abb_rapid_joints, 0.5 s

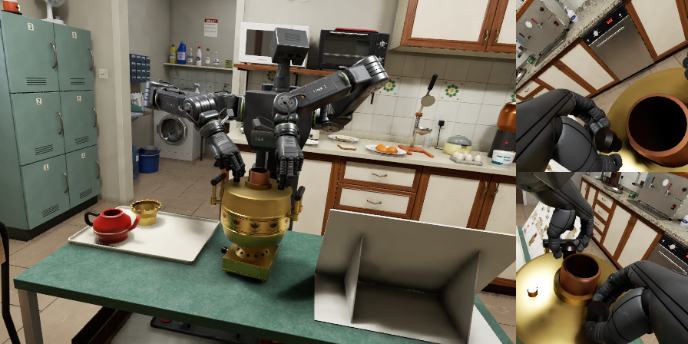R joints 100 42 -97 94 108 -47 19, 554 -61 279, -23 30 -93, 80 59 0, 20, tips 13 23 104, 20 55 105, 5 56 105, -8 36 47, -18 35 42. L joints 125 17 -126 98 83 -66 99, 568 62 276, -1 -1 -100, -95 -32 1, 32, tips 13 -17 104, 20 -62 105, 5 -62 105, -8 -34 53, -18 -33 47. Torso joints 703. Base. Camera 1371 96 532, -95 -12 -29, -15 99 8
T_ROB_R: MoveAbsJ [99.9,41.6,-97.3,93.8,107.7,-47.4,18.5], vmax, fine, tool0;
T_ROB_R: g_MoveTo 20.1;
T_ROB_R: Set_thumb [12.8,22.7,104.1];
T_ROB_R: Set_index [19.6,54.8,104.7];
T_ROB_R: Set_middle [5.5,55.8,104.7];
T_ROB_R: Set_ring [-8.2,35.8,46.8];
T_ROB_R: Set_little [-18.4,34.9,42.3];
T_ROB_L: MoveAbsJ [125.1,16.6,-125.5,97.9,83.1,-65.7,99.2], vmax, fine, tool0;
T_ROB_L: g_MoveTo 32.3;
T_ROB_L: Set_thumb [12.9,-17.3,104.1];
T_ROB_L: Set_index [20.3,-61.9,105.0];
T_ROB_L: Set_middle [5.0,-62.4,104.7];
T_ROB_L: Set_ring [-8.5,-33.6,52.6];
T_ROB_L: Set_little [-18.1,-32.8,47.1];
Set_torso [703.1];
Set_base [0.0,0.0,0.0];

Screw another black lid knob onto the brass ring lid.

T_ROB_R: MoveAbsJ [99.9,41.6,-97.4,93.9,107.6,-47.4,18.6], vmax, fine, tool0;
T_ROB_R: g_MoveTo 5.1;
T_ROB_R: Set_thumb [15.2,38.7,99.7];
T_ROB_R: Set_index [18.7,48.5,102.9];
T_ROB_R: Set_middle [5.2,48.3,102.2];
T_ROB_R: Set_ring [-8.2,35.9,46.6];
T_ROB_R: Set_little [-18.1,35.0,42.3];
T_ROB_L: MoveAbsJ [125.1,11.3,-126.3,93.4,87.9,-73.6,110.1], vmax, fine, tool0;
T_ROB_L: g_MoveTo 21.8;
T_ROB_L: Set_thumb [13.0,-23.2,104.1];
T_ROB_L: Set_index [19.6,-56.0,105.3];
T_ROB_L: Set_middle [5.0,-57.8,104.9];
T_ROB_L: Set_ring [-8.5,-33.6,55.2];
T_ROB_L: Set_little [-18.0,-32.4,49.9];
